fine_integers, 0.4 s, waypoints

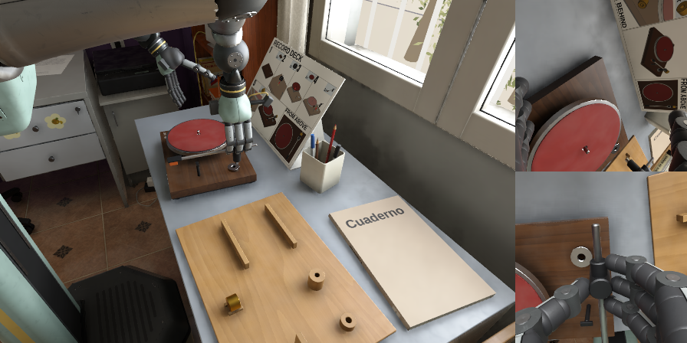R 505 -53 137, 0 0 -100, -13 -99 0, 16, tips 0 -18 145, 23 13 147, 0 16 146, -23 8 147. L 499 278 163, 51 -35 -79, 65 -44 62, 126, tips 0 75 145, 23 -74 147, 0 -74 147, -23 -74 147. Base. Camera 260 -687 592, 34 70 -63, 90 -44 0
50494,-5302,13662,-31342,2040,43,1590,0,-1784,14451,2303,1270,14669,0,1576,14627,-2303,838,14652,49934,27799,16304,22279,11853,4017,12610,0,7532,14539,2303,-7414,14704,0,-7432,14690,-2303,-7407,14691,0,0,0

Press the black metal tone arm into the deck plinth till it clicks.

50419,-5122,13557,-31329,2024,47,108,0,61,13644,2303,74,14170,0,181,14032,-2303,-76,14240,49924,27803,16281,22290,11852,4024,12610,0,7517,14547,2303,-7404,14711,0,-7358,14718,-2303,-7345,14701,0,2,4
